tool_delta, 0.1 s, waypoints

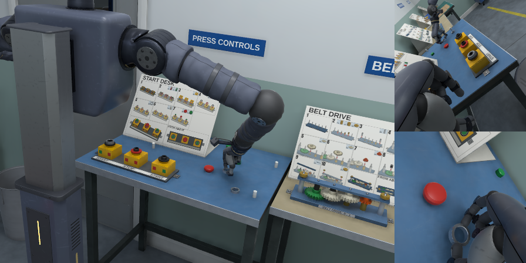R 174 681 1277, 0 100 0, -16 0 99, 16, tips 17 25 107, 17 67 108, 7 45 63, -10 42 56, -22 42 51. L -525 529 1529, 22 97 -13, -83 26 49, 19, tips 15 -23 125, 15 -70 125, 6 -43 74, -10 -41 66, -22 -39 59. Camera 700, 3 38 93, 100 -8 0

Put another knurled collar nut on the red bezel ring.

R502502483500500491485t501509496i502490496m500500500r500500501l500500500 L500500500500500500501t500500500i500501500m500500499r500500499l500500499
